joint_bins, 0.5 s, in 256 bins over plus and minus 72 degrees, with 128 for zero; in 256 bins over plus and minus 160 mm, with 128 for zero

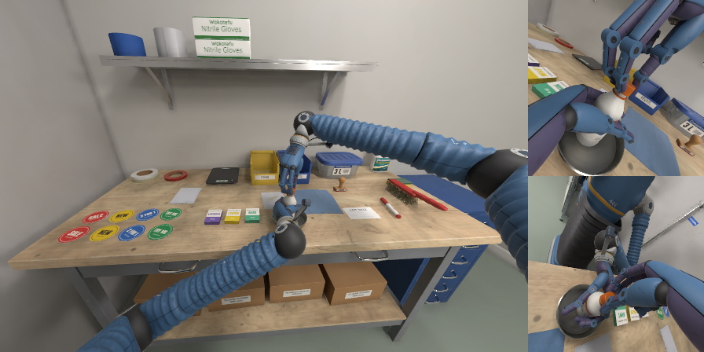R joints 111 39 -91 90 137 -95 -87, 704 -151 139, 1 2 -100, -78 62 0, 22, tips 15 26 146, 25 63 142, 5 62 142, -9 36 58. L joints 57 11 -61 118 -17 -86 138, 714 -184 60, 67 -70 -25, -72 -69 0, 23, tips 14 -20 147, 22 -63 140, 6 -52 141, -11 -63 137. Torso joints 231. Camera 160 -10 443, 90 -7 -42, -7 -100 1

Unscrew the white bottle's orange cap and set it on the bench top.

139 115 111 124 122 96 57 15 128 129 127 128 128 128 128 128 128 128 128 128 128 128 128 128 128 128 128 18 128 128 128 128 128 128 128 127 129 128 128 128 128
